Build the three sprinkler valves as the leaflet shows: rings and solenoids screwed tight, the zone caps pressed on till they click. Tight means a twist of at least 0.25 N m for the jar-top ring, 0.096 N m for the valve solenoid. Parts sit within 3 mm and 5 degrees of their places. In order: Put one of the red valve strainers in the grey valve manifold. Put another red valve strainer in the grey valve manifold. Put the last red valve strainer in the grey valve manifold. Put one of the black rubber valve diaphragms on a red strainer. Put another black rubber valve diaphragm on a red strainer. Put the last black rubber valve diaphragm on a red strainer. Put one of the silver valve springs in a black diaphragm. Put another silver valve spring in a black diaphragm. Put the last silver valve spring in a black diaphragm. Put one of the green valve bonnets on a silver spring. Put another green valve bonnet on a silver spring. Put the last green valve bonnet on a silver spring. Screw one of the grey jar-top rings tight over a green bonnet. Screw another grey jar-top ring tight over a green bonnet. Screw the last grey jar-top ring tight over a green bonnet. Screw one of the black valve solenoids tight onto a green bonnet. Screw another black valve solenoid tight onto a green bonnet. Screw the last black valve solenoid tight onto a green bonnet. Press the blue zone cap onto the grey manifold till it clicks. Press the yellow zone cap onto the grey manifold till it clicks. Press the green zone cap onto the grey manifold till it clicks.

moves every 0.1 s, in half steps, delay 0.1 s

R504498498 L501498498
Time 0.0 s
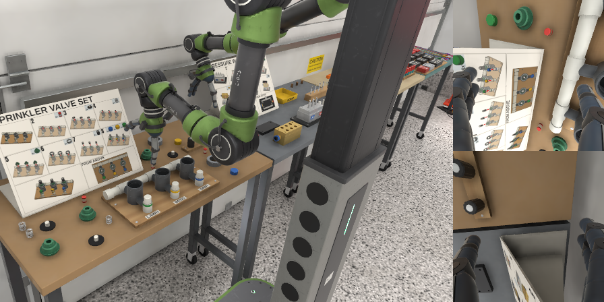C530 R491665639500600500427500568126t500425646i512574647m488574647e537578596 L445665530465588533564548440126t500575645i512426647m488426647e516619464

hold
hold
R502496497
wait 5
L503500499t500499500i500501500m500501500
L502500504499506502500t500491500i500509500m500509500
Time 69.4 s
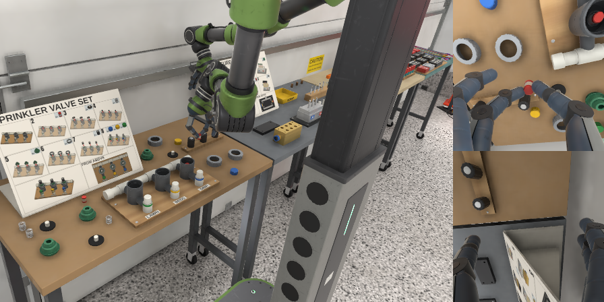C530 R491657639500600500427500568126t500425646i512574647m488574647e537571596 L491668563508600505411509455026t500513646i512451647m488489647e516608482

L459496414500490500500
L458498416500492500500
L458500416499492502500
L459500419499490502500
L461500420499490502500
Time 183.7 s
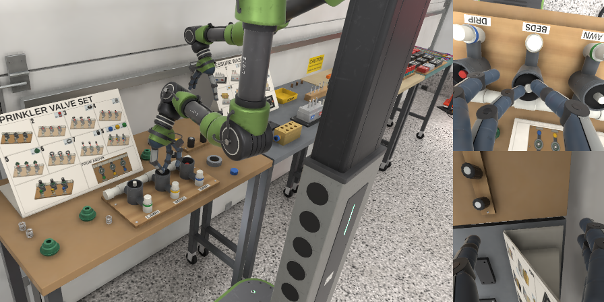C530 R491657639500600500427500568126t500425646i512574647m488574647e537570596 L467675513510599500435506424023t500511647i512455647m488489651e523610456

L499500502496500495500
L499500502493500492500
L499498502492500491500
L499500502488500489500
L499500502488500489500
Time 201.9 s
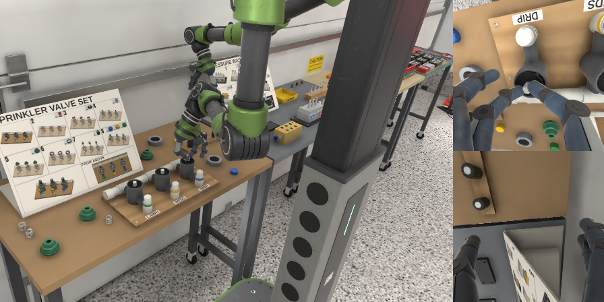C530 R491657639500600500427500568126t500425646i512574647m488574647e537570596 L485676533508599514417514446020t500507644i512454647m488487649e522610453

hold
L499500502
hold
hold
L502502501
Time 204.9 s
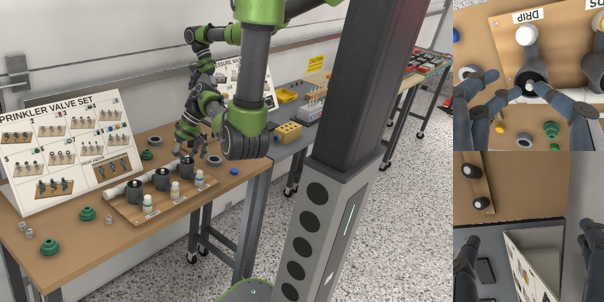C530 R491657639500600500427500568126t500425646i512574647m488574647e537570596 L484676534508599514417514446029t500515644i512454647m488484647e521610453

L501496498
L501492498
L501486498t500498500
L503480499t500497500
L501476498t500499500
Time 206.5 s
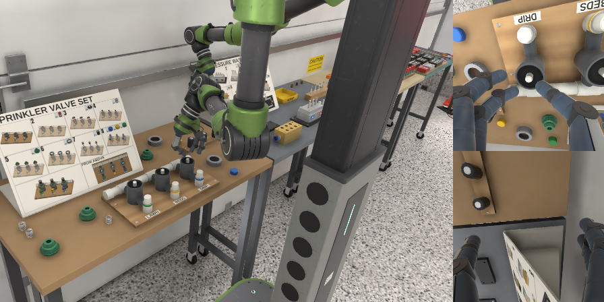C530 R491657639500600500427500568126t500425646i512574647m488574647e537570596 L483670533508599513417514446031t500521646i512468647m488478647e522610452

L448494438488494505500
L441494427485492505500
L435494416486492504500
L431494412488494505500
L428496408
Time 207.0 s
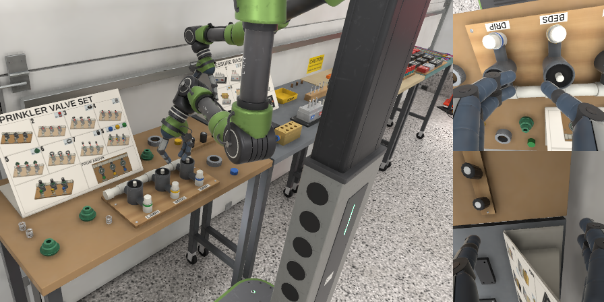C530 R491657639500600500427500568126t500425646i512574647m488574647e537570596 L473669520505600506419508442033t500525646i512475647m488476647e525610450

L427498407
L425502406
L425504406
L426506404
L428504405
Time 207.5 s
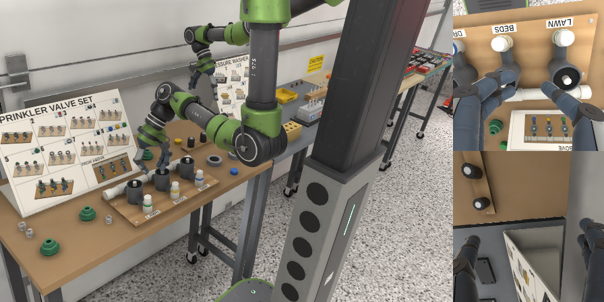C530 R491657639500600500427500568126t500425646i512574647m488574647e537570596 L457669502505600504420506440033t500525646i512475647m488476647e531609450

L427502407
L426502409
L428512413
L434524418
L447540432
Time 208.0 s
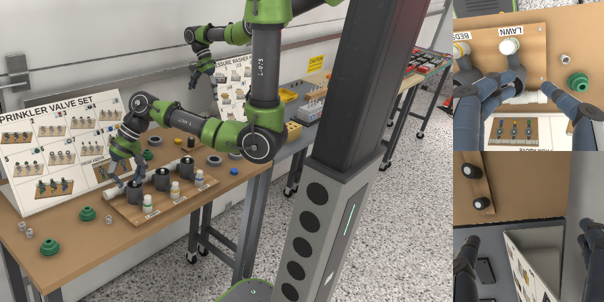C530 R491657639500600500427500568126t500425646i512574647m488574647e537570596 L442671483505600504420506440033t500525646i512475647m488476647e533609456

L459554447
L471558462
L477556471
L484550479
L487540483
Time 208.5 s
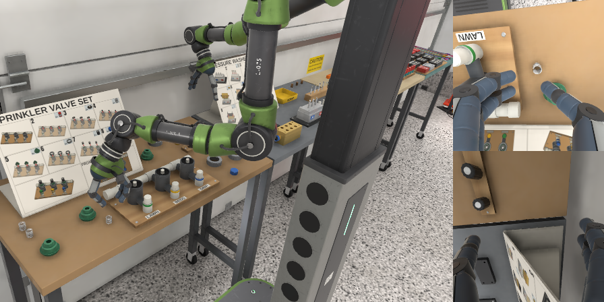C530 R491657639500600500427500568126t500425646i512574647m488574647e537570596 L433681472504600503420505440033t500525646i512475647m488476647e528610460

L493526489
hold
hold
hold
hold
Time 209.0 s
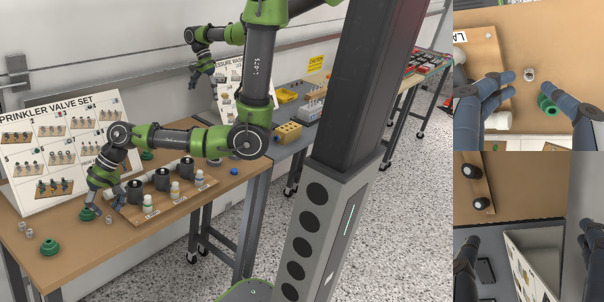C530 R491657639500600500427500568126t500425646i512574647m488574647e537570596 L431686470504600503420505440033t500525646i512475647m488476647e526610460

L503508499
L502516497
L502524497
L500526496
L499526497
L501524498
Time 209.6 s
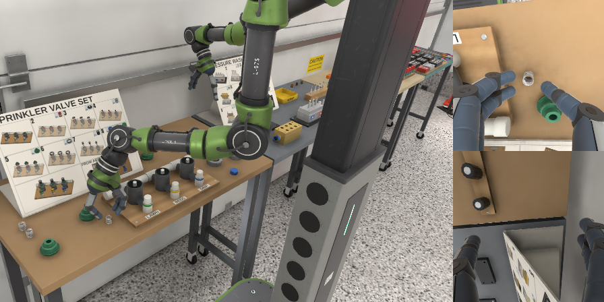C530 R491657639500600500427500568126t500425646i512574647m488574647e537570596 L431690470504600503420505440033t500525646i512475647m488476647e525610461

L501518498
L501512498
L501506498
hold
hold
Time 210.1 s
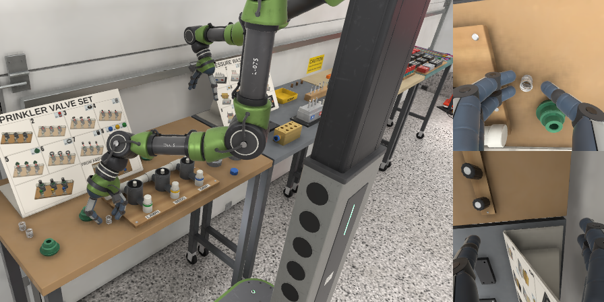C530 R491657639500600500427500568126t500425646i512574647m488574647e537570596 L431693470504600503420505440033t500525646i512475647m488476647e524610461

hold
Lt500495500i500505500m500506500
Lt500494500
Lt500494500i500505500m500506500
Lt500494500i500505500m500507500
Lt500494500i500505500m500506500
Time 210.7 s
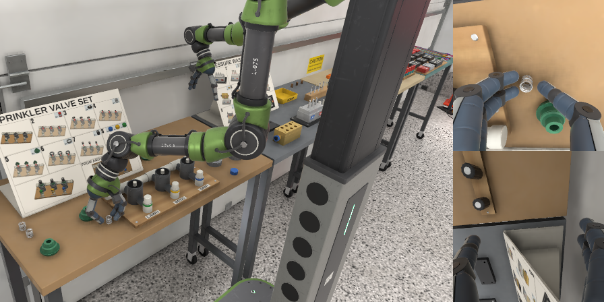C530 R491657639500600500427500568126t500425646i512574647m488574647e537570596 L431694470504600503420505440023t500520646i512480647m488481647e524610461

Lt500494500i500505500m500507500
Lt500495500i500505500
Li500506500
Lt500498499i500501499m500503499
Lt500495497i500503498m500505497
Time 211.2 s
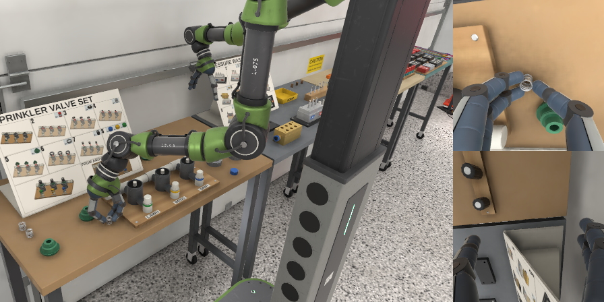C530 R491657639500600500427500568126t500425646i512574647m488574647e537570596 L431694470504600503420505440009t500513646i512486647m488488647e524610461

Lt500493497i500504498
Li500505498
Li500506498m500502500
hold
hold
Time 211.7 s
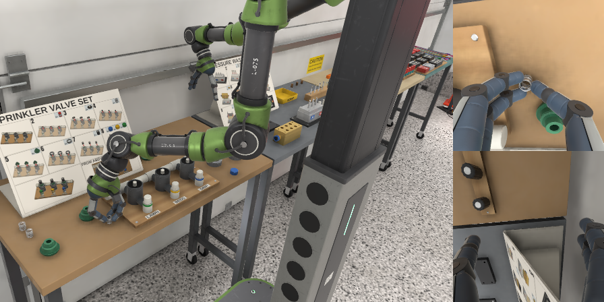C530 R491657639500600500427500568126t500425646i512574647m488574647e537570596 L431694470504600503420505440006t500511645i512485647m488491646e524610461

L500486500
L502470501
L503450502
L506434506
L510424515
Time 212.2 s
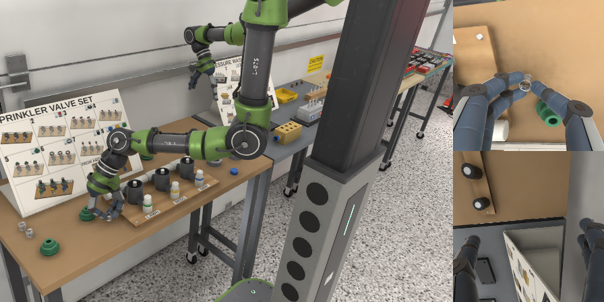C530 R491657639500600500427500568126t500425646i512574647m488574647e537570596 L431690470504600503420505440006t500511645i512485647m488491646e525610461

L514420524
L520422534
L523428543
L532448553
L540468562
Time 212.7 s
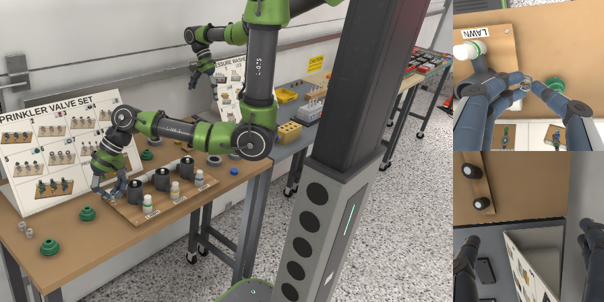C530 R491657639500600500427500568126t500425646i512574647m488574647e537570596 L434673476503600503420504440006t500511645i512485647m488491646e529610458

L544484567
L544490567
L539494561
L532498553
L524502539
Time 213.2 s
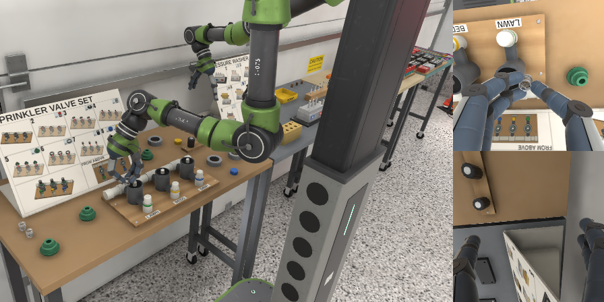C530 R491657639500600500427500568126t500425646i512574647m488574647e537570596 L442670488503600503420504440006t500511645i512485647m488491646e530610456

L516506528
hold
hold
L503500502i500507497
hold
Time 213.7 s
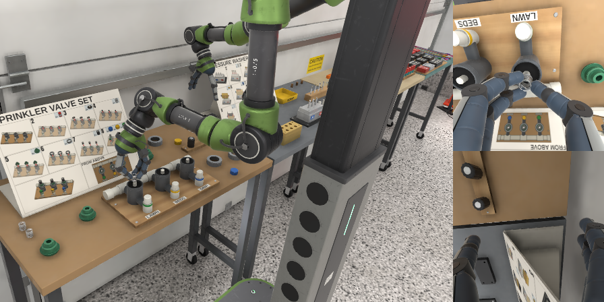C530 R491657639500600500427500568126t500425646i512574647m488574647e537570596 L445671494504600503420505440006t500511645i512485647m488491646e529610455

hold
hold
L501502498
L503506499
L503508499
